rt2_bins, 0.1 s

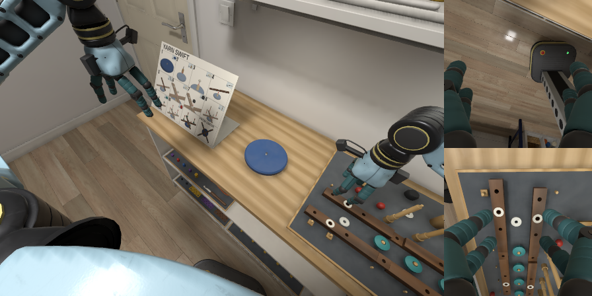R 440 -211 164, 1 0 -100, 94 -35 1, 54, tips 19 -35 131, 19 35 131, -19 35 131, -19 -35 131. L 368 364 336, 0 0 -100, 0 -100 0, 112, tips 19 66 131, 19 -66 131, -19 -66 131, -19 66 131. Base. Head 21 53. Camera 114 28 615, 57 22 -79, 36 -93 0

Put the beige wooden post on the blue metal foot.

0 130 128 127 128 129 128 130 128 128 128 128 128 128 128 128 128 128 128 128 131 128 127 128 129 128 0 128 128 128 128 128 128 128 128 128 128 128 128 141 128 128 128 128
